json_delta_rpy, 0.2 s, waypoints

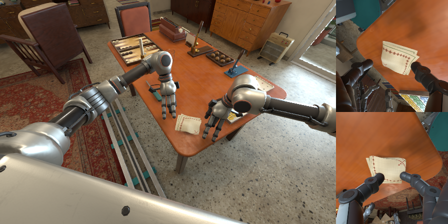R 527 -74 89, -1 33 -95, -99 -10 -2, 27, tips 0 -23 145, 23 102 130, 0 22 146, -23 100 131. L 552 101 99, -32 -33 -89, 93 3 -35, 67, tips 0 44 145, 23 -103 129, 0 -41 146, -23 -102 129. Base. Head 14 52. Camera 123 19 620, 60 15 -78, 25 -97 0

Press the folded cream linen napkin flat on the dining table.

{"right": {"position": {"x": 1.7, "y": 1.5, "z": -1.0}, "grip": 0.27, "thumb": {"thumb_x": 0.0, "thumb_y": -6.0, "thumb_z": 0.0}, "index": {"index_x": 0.0, "index_y": 2.3, "index_z": -2.3}, "middle": {"middle_x": 0.0, "middle_y": 6.0, "middle_z": 0.0}, "ring": {"ring_x": 0.0, "ring_y": 3.3, "ring_z": -3.3}}, "left": {"position": {"x": -0.2, "y": -3.2, "z": -1.0}, "grip": 0.59, "thumb": {"thumb_x": 0.0, "thumb_y": 6.0, "thumb_z": 0.0}, "index": {"index_x": 0.0, "index_y": 0.3, "index_z": 0.4}, "middle": {"middle_x": 0.0, "middle_y": -6.0, "middle_z": 1.0}, "ring": {"ring_x": 0.0, "ring_y": -0.3, "ring_z": -0.2}}}
